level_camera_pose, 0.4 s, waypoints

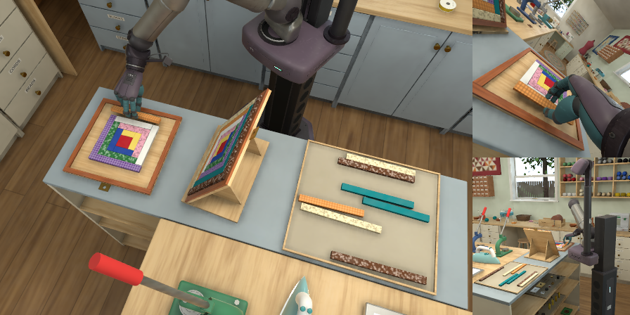R -330 970 667, -10 96 -28, -25 -29 -92, 17, tips 15 31 125, 24 63 125, 6 62 125, -10 43 56, -22 42 51. Base. Camera 1894, 1 89 45, 100 -1 0
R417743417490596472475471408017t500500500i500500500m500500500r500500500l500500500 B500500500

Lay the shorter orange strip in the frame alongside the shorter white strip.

R417746416490595472475470408003t500512497i499496499m500495498r500500499l501499501
